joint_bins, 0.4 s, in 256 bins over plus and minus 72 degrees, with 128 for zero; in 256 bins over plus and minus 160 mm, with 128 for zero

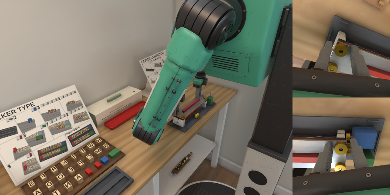R joints -1 49 -37 121 35 -87 35, 342 -284 88, 0 -1 -100, 21 -98 1, 33. L joints 21 12 -69 105 25 -101 84, 341 -34 89, -1 0 -100, 21 -98 0, 33. Torso joints 852. Base. Camera -172 723 694, 61 -63 -49, -74 -67 -5

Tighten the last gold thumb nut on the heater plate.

122 122 138 128 124 124 157 44 137 131 118 128 137 132 101 44 128 128 128 128
